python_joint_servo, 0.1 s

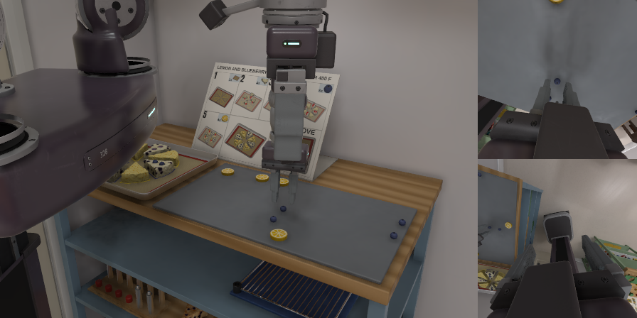R joints -28 7 23 111 0 39 28, 348 -34 325, 0 0 -100, 0 -100 0, 94. L joints 29 50 36 91 -1 3 52, 349 352 47, 0 0 -100, 99 -17 0, 28. Torso joints 878. Base. Camera 342 -503 480, -10 92 -37, 99 11 -1
right.servo_j([-0.494, 0.128, 0.401, 1.939, 0.000, 0.674, 0.494])
right.gripper.move(0.094)
left.servo_j([0.514, 0.872, 0.631, 1.584, -0.024, 0.058, 0.913])
left.gripper.move(0.028)
torso.move(0.878)
base.move(0.000, 0.000, 0.000)

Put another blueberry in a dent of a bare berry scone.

right.servo_j([-0.494, 0.127, 0.402, 1.940, -0.001, 0.674, 0.494])
left.servo_j([0.514, 0.926, 0.636, 1.541, -0.026, 0.041, 0.918])
